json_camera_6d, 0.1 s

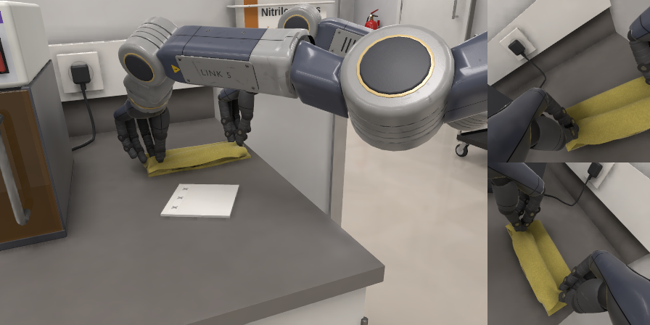R -14 -49 764, -3 96 28, -83 -18 53, 0, tips 16 40 125, 21 53 126, 4 47 126, -12 47 122, -28 48 109. L -153 -17 699, 5 86 52, 53 42 -74, 0, tips 15 -41 125, 21 -46 124, 8 -53 126, -12 -47 122, -27 -49 109. Camera 277, -4 -93 -38
{"right": {"position": [-0.014, -0.049, 0.764], "rotation": [-0.560, 0.211, -0.801, -0.828, -0.180, 0.531], "gripper": 0.000, "thumb": [0.016, 0.040, 0.125], "index": [0.021, 0.053, 0.126], "middle": [0.004, 0.047, 0.126], "ring": [-0.012, 0.047, 0.122], "little": [-0.028, 0.048, 0.109]}, "left": {"position": [-0.153, -0.017, 0.699], "rotation": [0.847, -0.308, 0.434, 0.530, 0.416, -0.739], "gripper": 0.000, "thumb": [0.015, -0.041, 0.125], "index": [0.021, -0.046, 0.124], "middle": [0.008, -0.053, 0.126], "ring": [-0.012, -0.047, 0.122], "little": [-0.027, -0.049, 0.109]}}

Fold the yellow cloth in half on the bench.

{"right": {"position": [-0.013, -0.049, 0.766], "rotation": [-0.560, 0.210, -0.801, -0.828, -0.181, 0.531], "gripper": 0.001, "thumb": [0.021, 0.084, 0.099], "index": [0.019, 0.028, 0.113], "middle": [0.005, 0.035, 0.118], "ring": [-0.012, 0.047, 0.122], "little": [-0.028, 0.048, 0.109]}, "left": {"position": [-0.153, -0.017, 0.699], "rotation": [0.846, -0.308, 0.435, 0.531, 0.415, -0.738], "gripper": 0.000, "thumb": [0.021, -0.083, 0.099], "index": [0.018, -0.026, 0.112], "middle": [0.005, -0.039, 0.118], "ring": [-0.012, -0.047, 0.122], "little": [-0.027, -0.049, 0.109]}}
